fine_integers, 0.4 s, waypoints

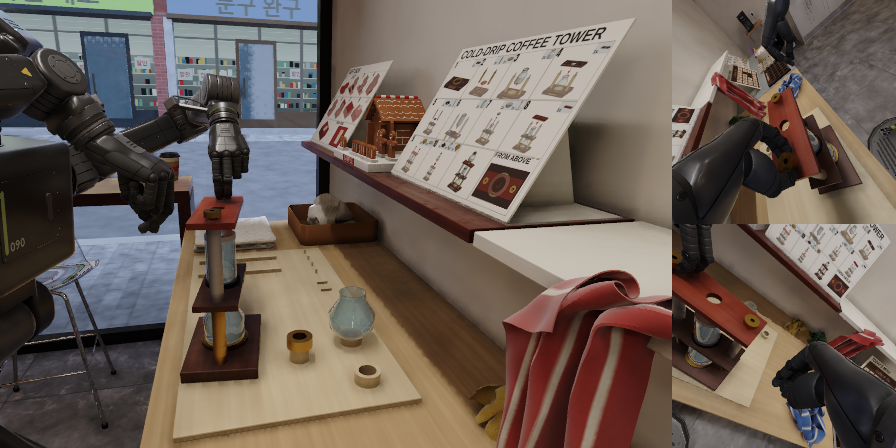R 367 -139 1094, 0 0 -100, 98 17 0, 0, tips 15 52 119, 24 48 125, 5 39 118, -10 43 56, -22 41 51. L 404 133 1092, 1 1 -100, -31 95 1, 23, tips 15 -27 124, 23 -65 125, 6 -64 125, -10 -41 57, -22 -41 51. Base. Camera 642 -770 1281, 0 96 -27, 100 1 2
36689,-13926,109378,20196,24056,4,0,1512,5207,11917,2410,4842,12489,501,3935,11817,-994,4281,5583,-2174,4143,5085,40372,13252,109210,-4939,30912,117,2285,1538,-2678,12429,2348,-6487,12509,588,-6440,12528,-953,-4130,5663,-2160,-4094,5146,0,0,0

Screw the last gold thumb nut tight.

36732,-13942,109342,20202,24068,9,0,2082,7789,10132,1731,2943,11486,452,3320,11377,-1014,4314,5627,-2138,4145,5092,40249,13210,109167,9617,29886,37,770,1526,-3690,12180,2275,-5887,12357,652,-5903,12338,-1053,-4230,5563,-2132,-4109,5103,1,1,-2
